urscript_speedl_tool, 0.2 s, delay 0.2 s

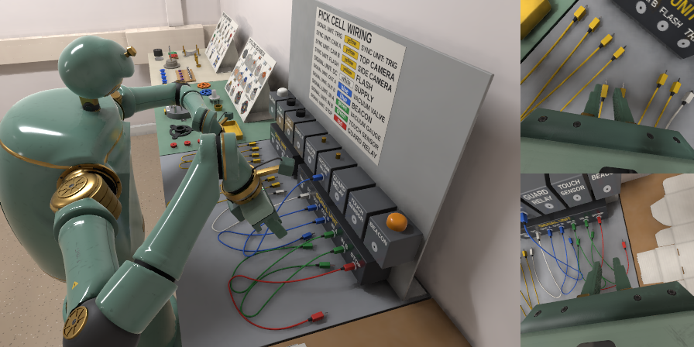R 34 485 496, 48 87 14, 29 0 -96, 22. L -96 682 1045, 37 87 33, 67 0 -75, 22. Camera 742, 0 58 81, 100 0 0

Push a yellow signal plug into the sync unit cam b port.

speedl(in_tool([0.000, 0.000, 0.000, 0.00, 0.00, 0.00]), a=5) # right
rq_move(205) # right
speedl(in_tool([-0.019, -0.003, 0.044, 0.00, 0.00, 0.00]), a=5) # left
rq_move(188) # left
